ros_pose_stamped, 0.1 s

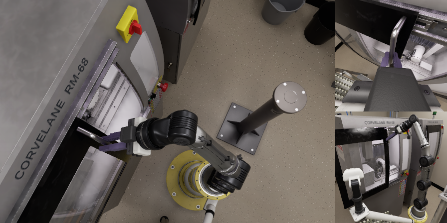R 366 81 485, 67 39 -64, 42 -90 -11, 12. Camera 195 95 1236, 9 -20 -98, -90 -43 1
pose: {position: {x: 0.3656, y: 0.0814, z: 0.4847}, orientation: {x: -0.888, y: -0.172, z: -0.403, w: 0.139}}
gripper: {position: 0.0119}

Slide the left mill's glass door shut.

pose: {position: {x: 0.3674, y: 0.0336, z: 0.4847}, orientation: {x: -0.892, y: -0.154, z: -0.409, w: 0.117}}
gripper: {position: 0.0080}
